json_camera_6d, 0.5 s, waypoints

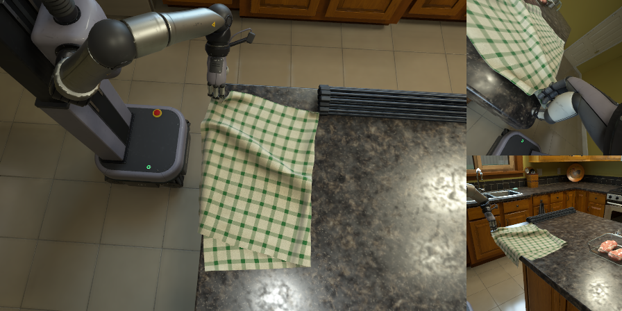R -33 -191 941, 4 33 94, -15 93 -32, 19, tips 12 24 105, 18 55 105, 3 55 105, -10 55 102. Camera 1767, 0 -33 -95
{"arm": {"position": [-0.033, -0.191, 0.941], "rotation": [0.987, 0.133, -0.085, -0.154, 0.934, -0.323], "gripper": 0.019, "thumb": [0.012, 0.024, 0.105], "index": [0.018, 0.055, 0.105], "middle": [0.003, 0.055, 0.105], "ring": [-0.010, 0.055, 0.102]}}

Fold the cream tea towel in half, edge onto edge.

{"arm": {"position": [-0.022, -0.182, 0.892], "rotation": [0.992, 0.096, -0.084, -0.118, 0.936, -0.332], "gripper": 0.019, "thumb": [0.013, 0.024, 0.105], "index": [0.018, 0.055, 0.105], "middle": [0.003, 0.055, 0.106], "ring": [-0.010, 0.055, 0.102]}}
